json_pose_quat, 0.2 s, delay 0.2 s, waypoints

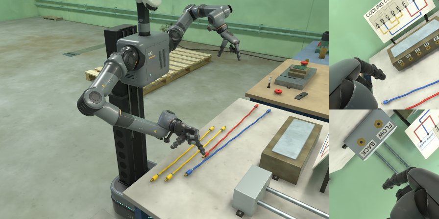R 521 -398 188, 41 -91 7, 91 41 -5, 71, tips 17 -13 122, 29 105 124, 6 44 75, -13 40 66. L 444 243 367, 0 0 -100, -100 0 0, 71, tips 17 13 122, 29 -105 124, 6 -44 75, -13 -40 67. Base. Camera 868 -1122 795, -46 74 -48, 85 52 -2
{"right": {"position": [0.521, -0.398, 0.188], "rotation": [0.605, 0.354, 0.582, -0.413], "gripper": 0.071, "thumb": [0.017, -0.013, 0.122], "index": [0.029, 0.105, 0.124], "middle": [0.006, 0.044, 0.075], "ring": [-0.013, 0.040, 0.066]}, "left": {"position": [0.444, 0.243, 0.367], "rotation": [0.000, -0.707, 0.707, 0.001], "gripper": 0.071, "thumb": [0.017, 0.013, 0.122], "index": [0.029, -0.105, 0.124], "middle": [0.006, -0.044, 0.075], "ring": [-0.013, -0.040, 0.067]}, "base": [0.000, 0.000, 0.000]}

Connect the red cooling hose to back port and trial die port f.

{"right": {"position": [0.521, -0.397, 0.189], "rotation": [0.606, 0.353, 0.583, -0.411], "index": [0.029, 0.106, 0.124]}, "left": {"position": [0.443, 0.243, 0.367], "rotation": [0.000, -0.707, 0.707, 0.000], "index": [0.029, -0.105, 0.123], "ring": [-0.013, -0.039, 0.067]}, "base": [-0.001, 0.000, -0.054]}
